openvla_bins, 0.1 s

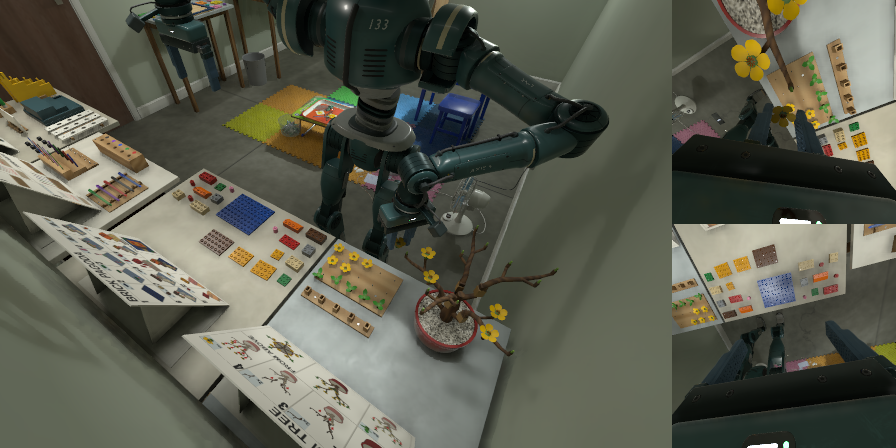R -333 -351 728, -1 65 76, -83 -42 36, 110. L 150 43 720, -1 66 75, -95 22 -20, 31. Base. Camera 779, 1 -65 -76

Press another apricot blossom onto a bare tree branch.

128 128 128 128 128 128 255 144 125 115 128 121 121 63 128 128 128
